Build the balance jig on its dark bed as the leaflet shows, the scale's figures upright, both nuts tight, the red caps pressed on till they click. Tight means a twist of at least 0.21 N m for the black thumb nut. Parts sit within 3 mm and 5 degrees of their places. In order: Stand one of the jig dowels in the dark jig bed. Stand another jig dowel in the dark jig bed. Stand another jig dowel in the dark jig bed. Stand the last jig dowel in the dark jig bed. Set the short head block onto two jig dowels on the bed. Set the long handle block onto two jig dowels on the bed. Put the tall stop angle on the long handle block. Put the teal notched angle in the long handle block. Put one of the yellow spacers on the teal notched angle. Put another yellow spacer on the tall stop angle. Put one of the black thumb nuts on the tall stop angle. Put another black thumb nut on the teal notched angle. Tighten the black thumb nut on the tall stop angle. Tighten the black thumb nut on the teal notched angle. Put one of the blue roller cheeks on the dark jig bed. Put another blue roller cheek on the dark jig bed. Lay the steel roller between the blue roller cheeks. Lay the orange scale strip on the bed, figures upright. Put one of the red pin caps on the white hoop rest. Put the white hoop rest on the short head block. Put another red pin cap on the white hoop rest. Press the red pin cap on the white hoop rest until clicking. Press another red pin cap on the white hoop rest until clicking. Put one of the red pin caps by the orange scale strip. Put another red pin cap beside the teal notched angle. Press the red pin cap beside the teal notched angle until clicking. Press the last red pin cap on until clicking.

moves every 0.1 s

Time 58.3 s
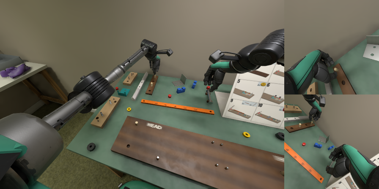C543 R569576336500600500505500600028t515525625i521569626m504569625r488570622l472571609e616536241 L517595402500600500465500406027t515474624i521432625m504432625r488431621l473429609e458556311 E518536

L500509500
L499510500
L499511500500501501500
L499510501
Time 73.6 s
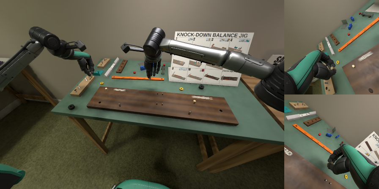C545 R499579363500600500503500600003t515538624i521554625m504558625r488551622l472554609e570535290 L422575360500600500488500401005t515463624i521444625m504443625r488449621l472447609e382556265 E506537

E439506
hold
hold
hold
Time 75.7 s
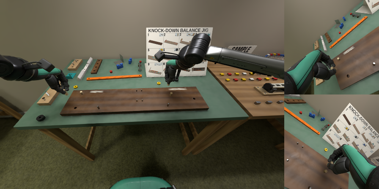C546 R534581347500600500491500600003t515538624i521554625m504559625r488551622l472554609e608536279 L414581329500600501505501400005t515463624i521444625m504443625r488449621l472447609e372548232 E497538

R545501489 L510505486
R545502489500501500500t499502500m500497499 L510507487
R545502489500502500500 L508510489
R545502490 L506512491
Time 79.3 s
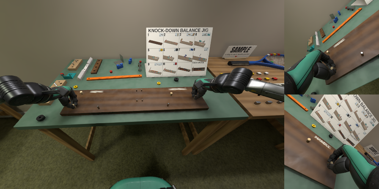C546 R568599339504600506495495600004t515537625i521554625m504558626r488551622l473553609e625539249 L418598323500600500506500400004t515463624i521444625m504443625r488449621l472447609e371545227 E497538

Rt499501499
L500500500
R500500500 L500501500
R500501500t500501500 L501502500
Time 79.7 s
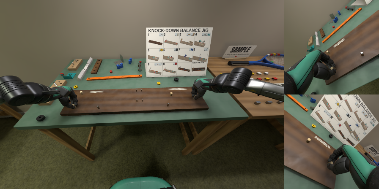C546 R568599339504600506495495600005t515537624i521555625m504558626r488551622l473553609e625540249 L418599323500600500506500400004t515463624i521444625m504443625r488449621l472447609e371545227 E497538

R500503500t500503500i500499500 L500502500
R500503500t500504499m500498499 L500503500
R500503499t500503499 L500504500
R500503499 L500504500
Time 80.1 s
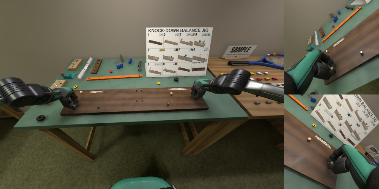C546 R568600339504600506495495600003t516538624i521554625m504558626r488551622l473553609e625540249 L418600323500600500506500400004t515463624i521444625m504443625r488449621l472447609e372546227 E497538

R500503500t499501500
R500502500 L500501500
Rt499501500i500501500
L500501500
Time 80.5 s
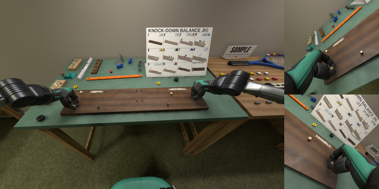C546 R568601339504600506495495600004t515537625i521554625m504558625r488551622l473553609e625540249 L418600323500600500506500400004t515463624i521444625m504443625r488449621l472447609e372546227 E497538

Rm500499500
hold
Lm500501500
Rt500501500m500499500 Lt500499500
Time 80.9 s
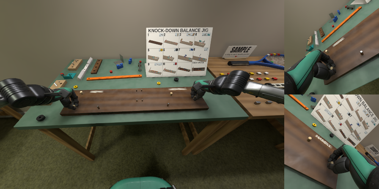C546 R568601339504600506495495600004t515537625i521555625m504558626r488551622l473553609e625540249 L418601323500600500506500400004t515463624i521444625m504443625r488449621l472447609e372546227 E497538

Rt500499500m500500499r500501500 Lt500501500i500499500m500499500r500499500l500499500
Rt500498500i500501500m500501500r500502500l500502500 Lt500502500i500498500r500498500l500498500
Rt500497500i500503500m500502500r500503500l500503500 Lt500502500i500497500m500497500r500497500l500497500
Rt500497500i500504500m500503500r500503500l500504500 Lt500503500i500497500m500497500r500497500l500497500
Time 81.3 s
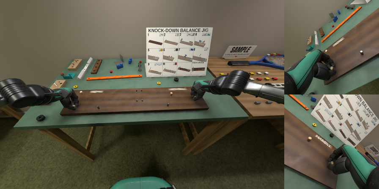C546 R568601339504600506495495600007t515536625i521557625m504560626r488553622l473555609e625540249 L418601323500600500506500400008t515465624i521442625m504441625r488447621l472445609e372546227 E497538

Rt500493500i500507500m500506500r500507500l500506500 Lt500506500i500494500m500494500r500493500l500494500
Rt500489500i500509500m500508500r500513500l499512500 Lt500508500i500492500m500493500r500487500l500490500
Rt500489499m500505500l500510500 Lt500506500m500494500l500492500
Rt500491499r500508500l500508500 Ll500492500
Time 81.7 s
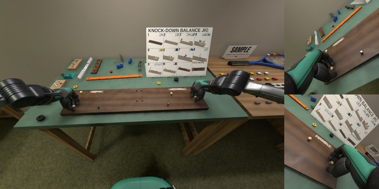C546 R568601339504600505495495600026t515525624i521565625m504567625r488565622l472566609e625540249 L418601323500600500506500400023t515472624i521434625m504434625r488434621l472435609e372546227 E497538

Rl500504500 Ll500495500
Rt500501500i500501500
Rt500504501
hold
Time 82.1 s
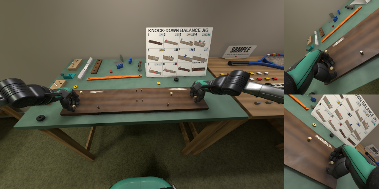C546 R568601339504600506495495600027t515525624i521567625m504567625r488567622l472569609e625540249 L418601323500600500506500400025t515473624i521433625m504433625r488433621l472431609e372546227 E497538

hold
Rt500502500
hold
R500499500i500501500m500501500r500501500l500501500 L500499500t500501500i500499500m500499500r500499500l500499500
R500490500t500500499 L500493500
R499480500500499499500t500498500i500503500m500503500r500503500l500503500 L500484500t500502500i500498500m500498500r500498500l500498500
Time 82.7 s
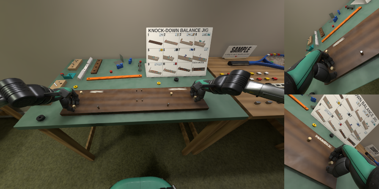C546 R568600339504600505495495600025t515527624i521567625m504567625r488568622l472569609e625540249 L418600323500600500506500400025t515473624i521433625m504433625r488433621l472431609e372545227 E497538

R494471501500498500500t500497500r500503500l500503500 L500477501
R487467503499496500500t500496500i500503500m500503500r500503500l500503500 L498473502499502500500t500503500i500498500m500497500r500497500l500497500
R476469507498493500500t500495500i500504500m500504500r500504500l500505500e494493519 L495472507499505500500t500504500i500497500m500496500r500496500l500496500
R467474511498491501500t500497500i500502500m500502500r500502500l500503500 L492473511500507500500t500503500m500498500r500497500l500497500
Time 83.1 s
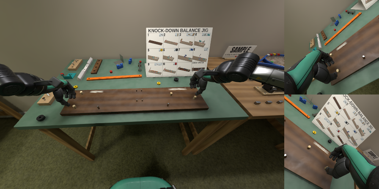C546 R562587341504600505489496599033t515523624i521571625m504571625r488571622l472573609e623538253 L417589324500600500503500400031t515476624i521430625m504430625r488430621l472427609e371544228 E497538

R463476513498491501500t500494500i500506500m500506500r500506500l500506500 L490475515500510500500t500506500i500494500m500495500r500494500l500494500
R464477513497491501500t500497500i500502500m500502500r500502500l500502500 L489477516500511500500t500502500i500497500m500498500r500498500l500498500
R467479512498491501500t500494500i500506500m500506500r500506500l500506500 L489479516500511499500t500507500i500493500m500493500r500493500l500493500
R471481509499492501500t500498500i500502500m500502500r500502500l500502500 L490482514500509500500t500502500i500498500m500498500r500498500l501498500
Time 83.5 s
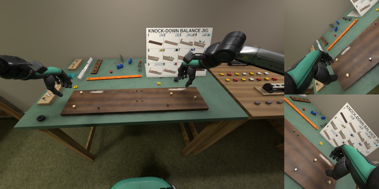C546 R547577346502600501476499597042t515518624i521575625m504575625r488576622l472578610e618536266 L413579331500600500488500401040t515481624i521425625m504425625r488425621l472423609e372548232 E497538

R477485506499494501500t500495500i500505500m500505500r500505500l500505500 L493486511500507500500t500506500i500495500m500494500r500494500l501494500
R483489505499495501500 L495489508500505500500
R491494503 L497494504500503500500
Lr500499500
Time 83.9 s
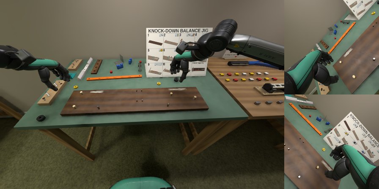C546 R540573348501600500469500595051t515514624i521580625m504580625r488581622l472583610e614535271 L411575334500600499479500402051t515486624i521421625m504420625r488419621l473417609e374551236 E497538

hold
hold
hold
Li500499500
Lt500503501i500496501m500499500r500501500
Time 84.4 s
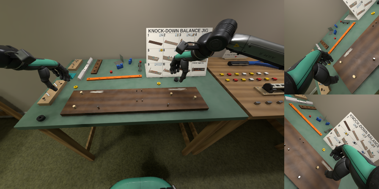C546 R540573348501600500469500595052t515513624i521580625m504580625r488581622l472583610e614535271 L411575334500600500479500402052t515487624i521420625m504419625r488419621l473417609e374551236 E497538

Lt500511501i501490501m501492501r500513496l500505500
Lt500519500i502481500m502483501r501531480l503527493
Lt500521498i502481499m502478500r502539456l506543473
Lt500516498m502482499r502526452l505536456
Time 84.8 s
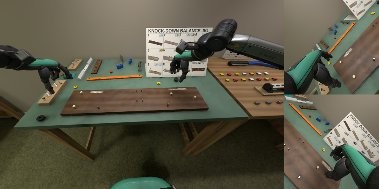C546 R540573348501600500469500595052t515513624i521580625m504580625r488581622l472583610e614535271 L411575334500600500479500402086t515504625i523402626m505404627r489450601l476444602e374551236 E497538

Li501493498r501510466l503517458
hold
Lr500500496l501500495
Ll500500498
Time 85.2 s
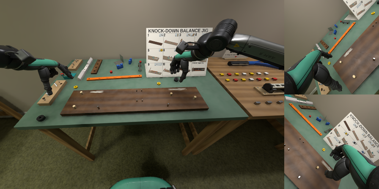C546 R540573348501600500469500595052t515513624i521580625m504580625r488581622l472583610e614535271 L411575334500600500479500402096t515512623i524399626m507394625r490460567l479462562e374551236 E497538

B503503500
B509508500
B515514500
B521520500
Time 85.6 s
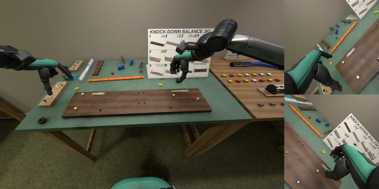C546 R540573348500600500469500595052t515513624i521580625m504580625r488581622l472583610e614535271 L411575334500600500479500402096t515512623i524399626m507394625r490460567l478461560e374551236 E497538

B527525500
B532529500
B536533500
B538535500
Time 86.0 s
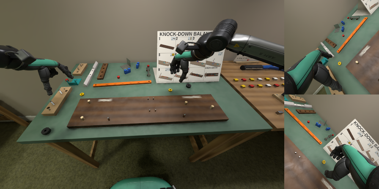C546 R540573348501600500469500595052t515513624i521580625m504580625r488581622l472583610e615535270 L411575334500600500479500402096t515512623i524399626m507394625r490460567l478461560e375551235 E497538

B540536500
B540537500
B540537500
B538535501
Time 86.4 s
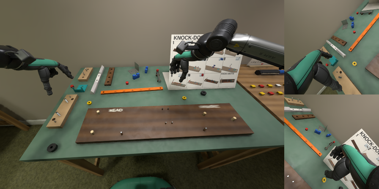C546 R540573348501600500469500595052t515513624i521580625m504580625r488581622l472583610e616535269 L411575334500600499479500402096t515512623i524399626m507394625r490460567l478461560e376551234 E497538

B535532501
B531529500
B526524500
B521519500
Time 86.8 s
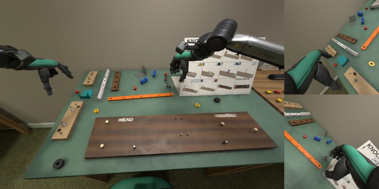C546 R540573348501600500469500595052t515513624i521580625m504580625r488581622l472583610e615535270 L411575334500600499479499402096t515512623i524399626m507394625r490460567l478461560e375551235 E497538

B515513500
B508508500
hold
hold
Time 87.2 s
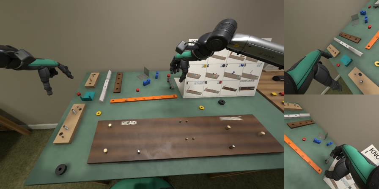C546 R540573348501600500469500595052t515513624i521580625m504580625r488581622l472583610e614535271 L411575334500600499479499402096t515512623i524399626m507394625r490460567l478461560e374551236 E497538

hold
hold
hold
hold
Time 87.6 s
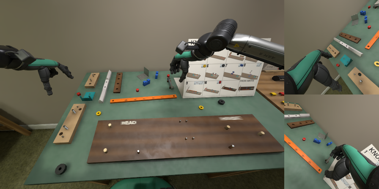C546 R540573348501600500469500595052t515513624i521580625m504580625r488581622l472583610e614535271 L411575334500600499479500402096t515512623i524399626m507394625r490460567l478461560e374551236 E497538

hold
hold
hold
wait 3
E506498
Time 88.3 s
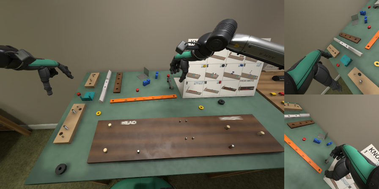C546 R540573348501600500469500595052t515513624i521580625m504580625r488581622l472583610e614535271 L411575334500600499479500402096t515512623i524399626m507394625r490460567l478461560e374551236 E497538

E524493
E548487
E561484
E553486
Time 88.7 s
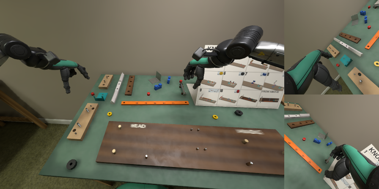C544 R553573342501600500480500598052t515513624i521580625m504580625r488581622l472583610e618536258 L423576343500600499469500405096t515512623i524399626m507394625r490460567l478461560e376552250 E503536

hold
hold
hold
hold
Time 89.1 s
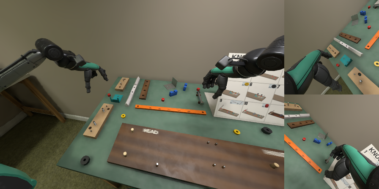C542 R569574333501600500494500600052t515513624i521580625m504580625r488581622l472583610e621536240 L441576353500600499455500411096t515512623i524399626m507394625r490460567l478461560e380553268 E512534

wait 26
Li500496499
hold
hold
hold
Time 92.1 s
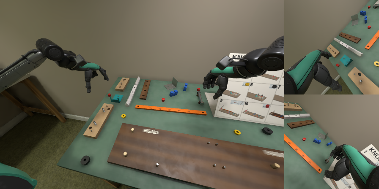C541 R569574333501600500495500600052t515513624i521580625m504580625r488581622l472583610e621536240 L441576353500600499455500411096t515512623i524394624m507394625r490460567l478461560e380553268 E512534

hold
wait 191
L502500503500496500500
L503500506501492499500t500499501i500501501m500501500
L505501510501488499500
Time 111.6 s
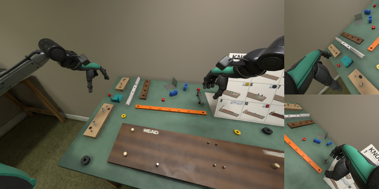C541 R569574333501600500495500600052t515513624i521580625m504580625r488581622l472583610e621536240 L442577355501600500462500408096t515512623i524395624m507394625r490460567l478461560e381554269 E512534

L506500512501485499500t500498501i500502501m500502500
L507500513501483499500
L507501514502483499500t500498501m500502500
L508502514502483499500t500495501i500502500m500503500r500500499l501500499
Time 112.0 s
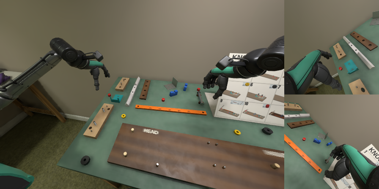C541 R569574333501600500495500600052t515513624i521580625m504580625r488581622l472583610e621536240 L445577361503600502485502401096t515510624i524397625m507396625r490460567l478461560e386558275 E512534

L508502513501483499500t500499501m500502500
L508501513501482499500i500501500
L507501514501482499500t500501500i500501500
L507501513502483499500i500500501m500501500
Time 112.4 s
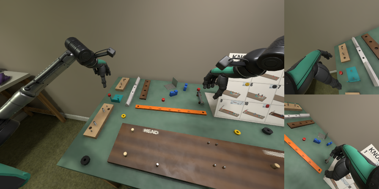C541 R569574333501600500495500600052t515513624i521580625m504580625r488581622l472583610e621536240 L448578367504600504512503401095t515508624i524399625m507398625r490460566l479461559e393562282 E512534

L507501513502483499500t500499500i500501500m500502500
L508500513501482499500t500495501i500503501
L508501514501482499500t500498500i500502500m500502500
L508501514501483499500t500497501m500502500
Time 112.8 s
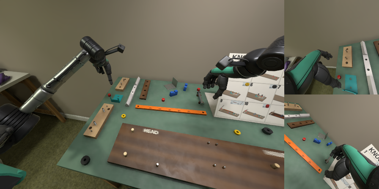C541 R569574333501600500495500600052t515513624i521580625m504580625r488581622l472583610e621536240 L451578372504600507537505407089t515505625i523401626m506400625r490460566l479461559e402565289 E512534

L507501513502483499500t500494501i500503500m500504500r500499498l500499498
L507501513502482499500t500499500i500499500m500501500r500500501l500499500
L507501513501482499500t500495500i500501500m500502500r500500499l500500499
L508500513501483499500t500504499i500499500r500500501l500500501
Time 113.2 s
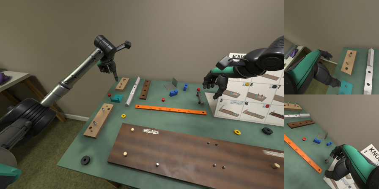C541 R569574333501600500495500600052t515513624i521580625m504580625r488581622l472583610e621536240 L454579378504599509560505420084t515501625i524402626m506403625r490460565l479461559e412566295 E512534

L508501513501483499500t500498500i500503500m500503500
L507502514501483499500t500502499i500501500m500501500r500500501
L507502514502482498500t500498500m500501500
L507503514502482498500t500493501i500503501m500504500r500500498l501500498e524492511
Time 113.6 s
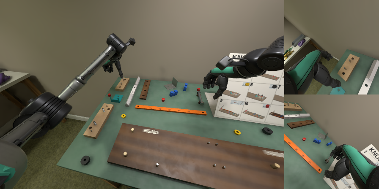C541 R569574333501600500495500600052t515513624i521580625m504580625r488581622l472583610e621536240 L457580384504599512578505438082t515501625i523403626m506404625r490460566l478461559e423564300 E512534

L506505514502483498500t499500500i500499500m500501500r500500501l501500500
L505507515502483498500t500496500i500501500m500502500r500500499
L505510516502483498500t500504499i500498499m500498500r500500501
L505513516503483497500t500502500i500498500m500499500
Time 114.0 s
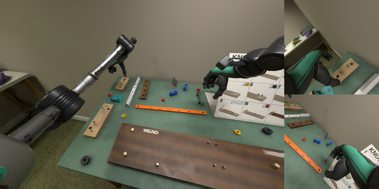C542 R569574333501600500495500600052t515513624i521580625m504580625r488581622l472583610e621536240 L459583391504599515591503460079t515499625i523404626m506406625r490460565l479461559e434561304 E512534

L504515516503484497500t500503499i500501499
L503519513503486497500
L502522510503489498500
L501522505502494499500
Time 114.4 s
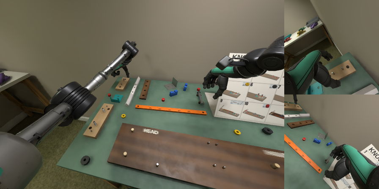C542 R569574333501600500495500600052t515513624i521580625m504580625r488581622l472583610e621536240 L461592396504598520597501478081t515501624i523405625m506405625r490460566l479461559e444559306 E512534

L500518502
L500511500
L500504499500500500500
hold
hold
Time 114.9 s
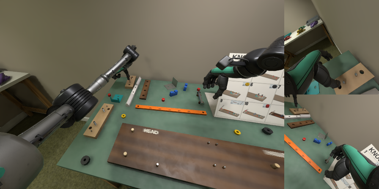C542 R569574333501600500495500600052t515513624i521580625m504580625r488581622l472583610e621536240 L461596397504598520598501478081t515501624i523405625m506405625r490460566l479461559e445560305 E512534

L500502499
L501504497
L502507495
L502508494
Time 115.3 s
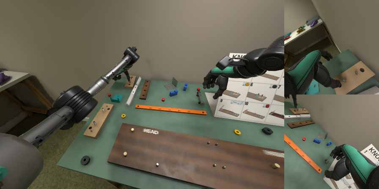C542 R569574333501600500495500600052t515513624i521580625m504580625r488581622l472583610e621536240 L461598395504598520598501478081t515501624i523405625m506405625r490460566l479461559e445562305 E512534

L501510495
L501511497
L501511499
L500511499
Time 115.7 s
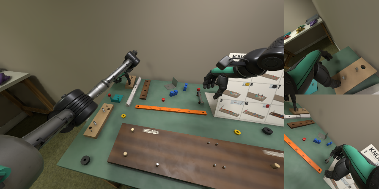C542 R569574333501600500495500600052t515513624i521580625m504580625r488581622l472583610e621536240 L462603394504598520598501478081t515501624i523405625m506405625r490460566l479461559e444565304 E512534

L500509499
L500505500
L501504500
L501504500500500500500
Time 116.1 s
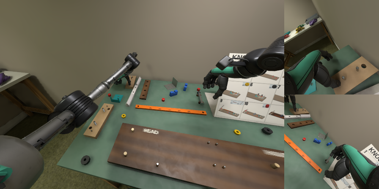C541 R569574333501600500495500600052t515513624i521580625m504580625r488581622l472583610e621536240 L462605394504598520598500478080t515500624i523405625m506405625r490460566l479461559e444566303 E512534

Lt500501500
L500500500
Lt500502501
L499501498
L498502497t500502500
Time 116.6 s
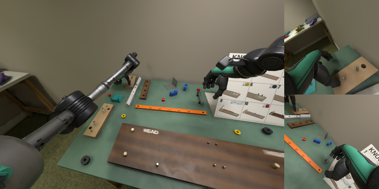C541 R569574333501600500495500600052t515513624i521580625m504580625r488581622l472583610e621536240 L462605394505598521598500478080t516501625i523405625m506405625r490460566l479461559e444566303 E512534

L496502495
L494502493t498502499
L493501491
L493501491t497500500
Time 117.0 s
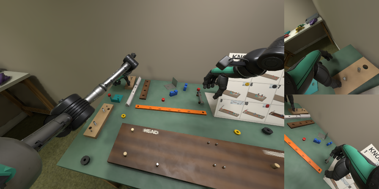C542 R569574333501600500495500600052t515513624i521580625m504580625r488581622l472583610e621536240 L460605391505598521598500478083t517504624i523405625m506405625r490460566l479461559e440569302 E512534

L493501491t497499500
L493501491t497498500
L492501491t497498500e487503497
L493501492t496497500
